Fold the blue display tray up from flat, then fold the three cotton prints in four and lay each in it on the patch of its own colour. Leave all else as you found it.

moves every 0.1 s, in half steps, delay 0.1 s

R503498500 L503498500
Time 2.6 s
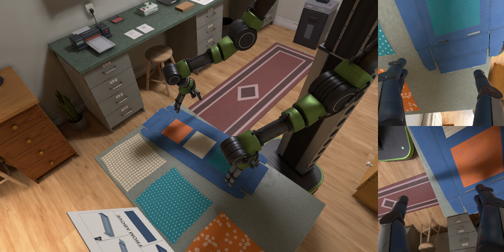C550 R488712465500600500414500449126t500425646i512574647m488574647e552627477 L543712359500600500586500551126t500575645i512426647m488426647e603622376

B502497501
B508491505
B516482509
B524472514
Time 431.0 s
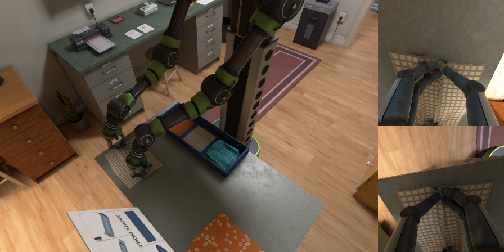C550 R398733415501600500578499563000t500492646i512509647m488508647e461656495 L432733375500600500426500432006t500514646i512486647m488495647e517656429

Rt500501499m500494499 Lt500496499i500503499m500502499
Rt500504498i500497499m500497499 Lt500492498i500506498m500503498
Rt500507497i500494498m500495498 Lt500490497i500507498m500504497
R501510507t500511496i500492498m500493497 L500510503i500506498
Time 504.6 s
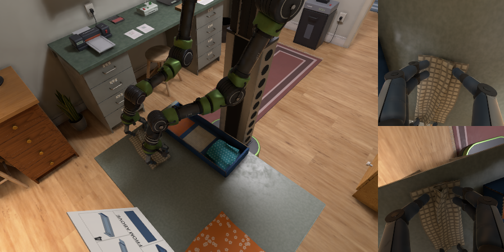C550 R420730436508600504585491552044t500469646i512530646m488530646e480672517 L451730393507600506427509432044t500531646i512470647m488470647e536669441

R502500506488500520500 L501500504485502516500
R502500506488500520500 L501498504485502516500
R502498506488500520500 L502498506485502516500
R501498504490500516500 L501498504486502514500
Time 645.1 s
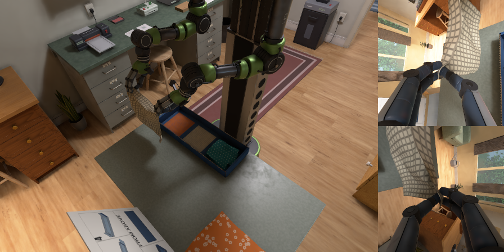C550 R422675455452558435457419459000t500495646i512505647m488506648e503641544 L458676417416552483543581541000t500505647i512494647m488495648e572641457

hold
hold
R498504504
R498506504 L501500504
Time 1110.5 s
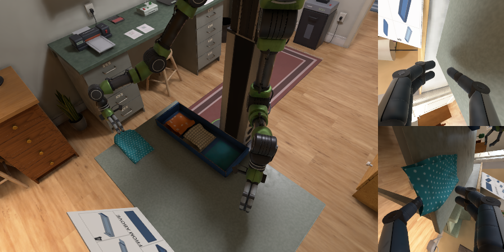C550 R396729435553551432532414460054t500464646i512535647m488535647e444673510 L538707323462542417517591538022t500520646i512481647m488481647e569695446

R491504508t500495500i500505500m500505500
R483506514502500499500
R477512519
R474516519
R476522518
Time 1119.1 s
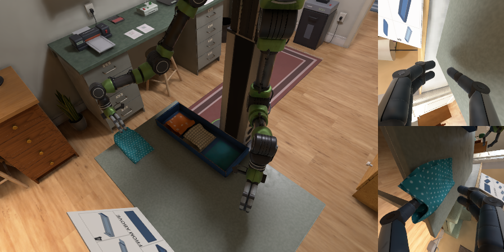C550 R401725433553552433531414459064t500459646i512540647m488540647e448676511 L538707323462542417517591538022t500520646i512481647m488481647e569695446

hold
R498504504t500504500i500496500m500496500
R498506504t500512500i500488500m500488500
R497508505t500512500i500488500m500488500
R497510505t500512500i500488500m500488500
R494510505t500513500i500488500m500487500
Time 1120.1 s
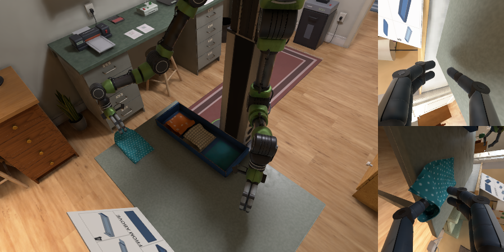C550 R400727434553552433531414459019t500482645i512519646m488518646e447675511 L538707323462542417517591538022t500520646i512481647m488481647e569695446

R497510505t500513496i500490498m500490497
R497510505t500518491i500485495m500485494
R497508505t500498501i500501501m500500501
R497508505t500489505i500505503m500506503
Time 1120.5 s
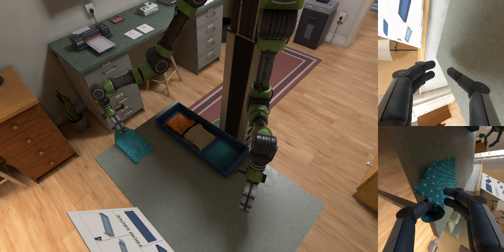C550 R399728435553552433531414459000t500495640i512509643m488509643e447675511 L538707323462542417517591538022t500520646i512481647m488481647e569695446

R497510505t500487506i500508504m500508504
R495510504t500494503i500503502m500504502
R495510504t500499500
R494508505
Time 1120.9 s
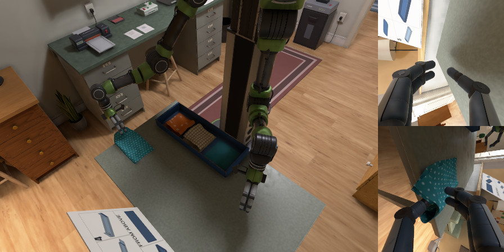C550 R399729435553552433531414459016t500483646i512516647m488515647e446675511 L538707323462542417517591538022t500520646i512481647m488481647e569695446

R494508505
R497508505
hold
hold
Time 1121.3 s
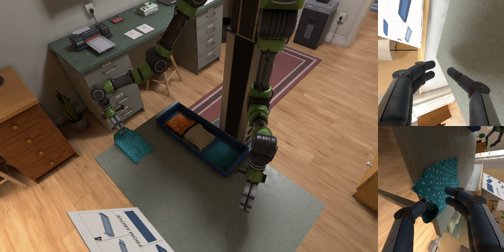C550 R399730436553552433531414459015t500484645i512515647m488515647e446675511 L538707323462542417517591538022t500520646i512481647m488481647e569695446

R498502501
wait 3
R498504501t500504500i500495499m500495499
Ri500494499m500494499
R497506503t500504501i500494500m500494500
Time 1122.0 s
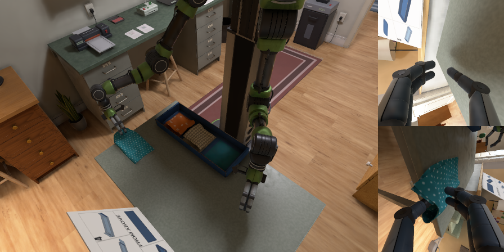C550 R399730436553552433531414459011t500485645i512513647m488513647e446675511 L538707323462542417517591538022t500520646i512481647m488481647e569695446

Rt500504500i500495500m500495500
Rt500505500i500495500m500495500
R497504503t500506500i500495500m500495500
R497504503t500505500i500495500m500495500
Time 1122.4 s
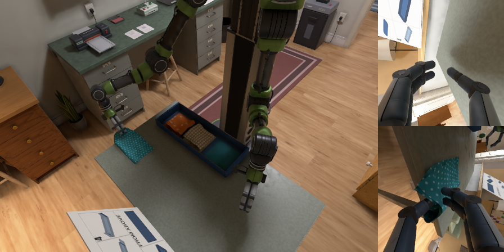C550 R398730436553552433531414459000t500490646i512507647m488507647e446675511 L538707323462542417517591538022t500520646i512481647m488481647e569695446

R497506503t500506500i500495500m500494500
Rt500507499i500494499m500493499
Rt500506498i500496498m500495498
Rt500510495i500492496m500491496
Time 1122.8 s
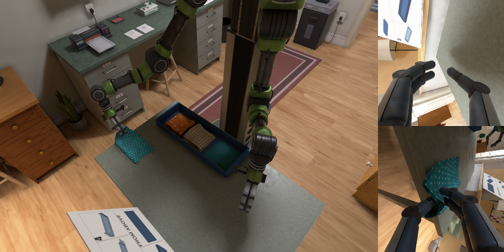C550 R398731436553552433531414459000t500492648i512505648m488506649e446675511 L538707323462542417517591538022t500520646i512481647m488481647e569695446

Rt500513494i500490496m500489495
hold
hold
hold
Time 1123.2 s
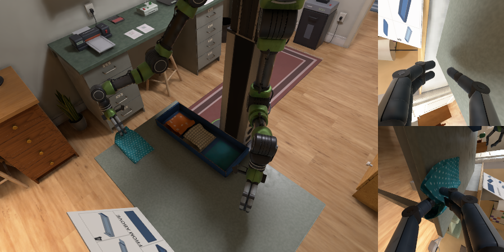C550 R398731436553552433531414459000t500492647i512505648m488506648e446675511 L538707323462542417517591538022t500520646i512481647m488481647e569695446

R503490497505500506500
R508478491510500512500
R513470484513500512500
R517468483512498511500
R519470482511498509500
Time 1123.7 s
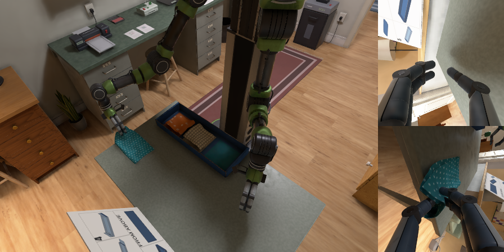C550 R400727434550558436536418455000t500492647i512505648m488506648e449676510 L538707323462542417517591538022t500520646i512481647m488481647e569695446

R519470482509500508500
R519474479509500508500
R522474479509500508500
R523476478508500509500
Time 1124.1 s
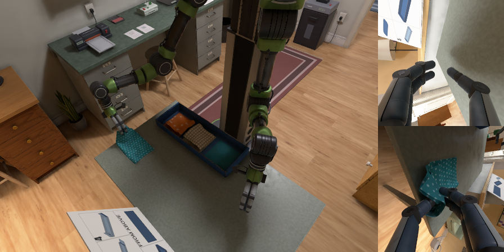C550 R403723431547564439540423450000t500492647i512505648m488506648e452677508 L538707323462542417517591538022t500520646i512481647m488481647e569695446

R525478476508500509500
R525482474511500509500
R526486472512498511500
R528488471513498512500
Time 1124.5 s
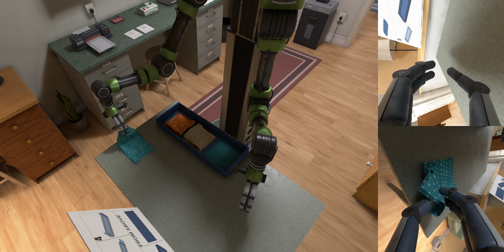C550 R407719427544569443544428446000t500492647i512505648m488506648e455678506 L538707323462542417517591538022t500520646i512481647m488481647e569695446

R528490471514500514500
R529494473516500515500
R529498473518500519500
R529502473520500520500
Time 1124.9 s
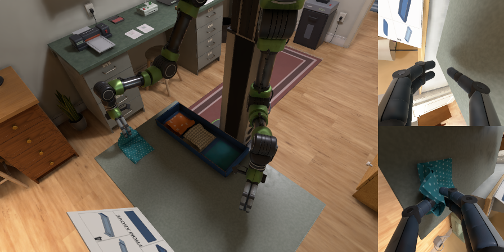C550 R411718422538577449549436441000t500492647i512505648m488506648e458678502 L538707323463542417517591538022t500520646i512481647m488481647e569695446

R529504473521500522500
R526508475522500520500
R525512476522500520500
R523516478522500520500
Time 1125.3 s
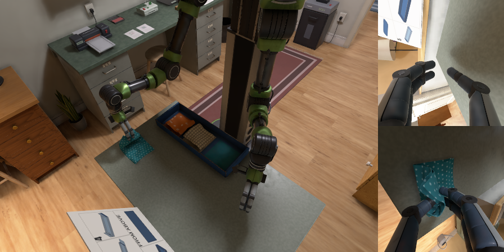C550 R415719418529586459556450434000t500492647i512505648m488506648e462677497 L538707323463542417517591538022t500520646i512481647m488481647e569695446

R522518479522500523500
R520520483522500523500
R518520484522500523500
R515522487524500522500
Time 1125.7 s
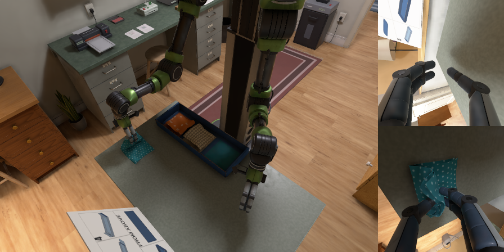C550 R418721414518594470561466428000t500492647i512505648m488506648e465676492 L538707323463542417517591538022t500520646i512481647m488481647e569695446

R514524488522500520500
R512530490522500520500
R512532492521500522500
R509524495
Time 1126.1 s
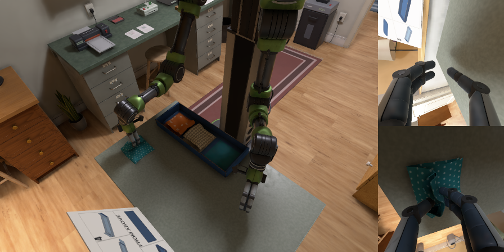C550 R420726412507598483564482425000t500492647i512505648m488506648e468674487 L538707323463542417517591538022t500520646i512481647m488481647e569695446

hold
R501506502503500503500
hold
hold
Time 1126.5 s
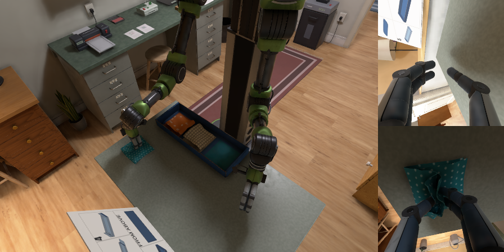C550 R421728412502599488565489424000t500492647i512505648m488506648e469673486 L538707323462542417517591538022t500520646i512481647m488481647e569695446

hold
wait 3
R503502500504500505500
R506504498511500509500
R509504492513500512500
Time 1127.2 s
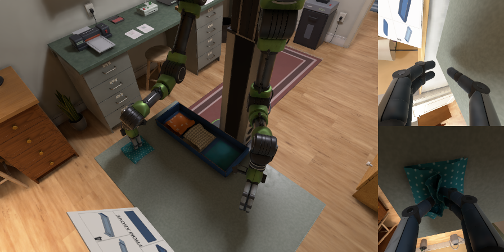C550 R421728411501599489565491424000t500492647i512505648m488506648e469672485 L538707323462542417517591538022t500520646i512481647m488481647e569695446

R511504491514500514500
R512504492514500514500
R510504494514500514500
hold
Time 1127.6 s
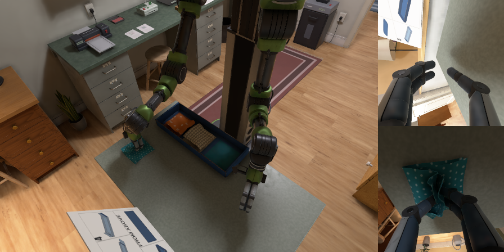C550 R422729410493600497565502424000t500492647i512505648m488506648e471669480 L538707323462542417517591538022t500520646i512481647m488481647e569695446

R506502500505500506500
hold
R501500504
hold
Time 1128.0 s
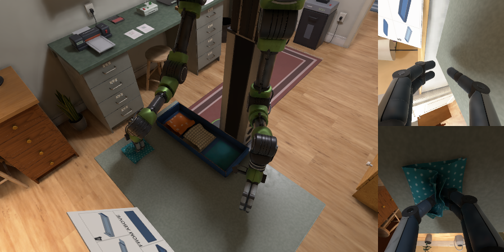C550 R423729409490599500565507424000t500492647i512505648m488506648e471668479 L538707323462542417517591538022t500520646i512481647m488481647e569695446

hold
hold
hold
R502498506
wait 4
